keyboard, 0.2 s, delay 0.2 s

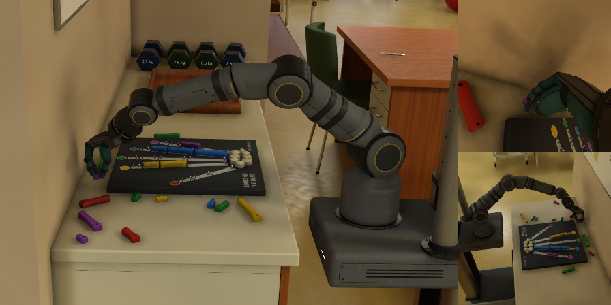R -276 620 1485, -8 100 5, -85 -10 52, 10, tips 13 28 105, 18 49 105, 3 52 105. Base. Camera 658, 1 35 94, 100 -4 0

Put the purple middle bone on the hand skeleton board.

> d12 r2 w20 e6 x10
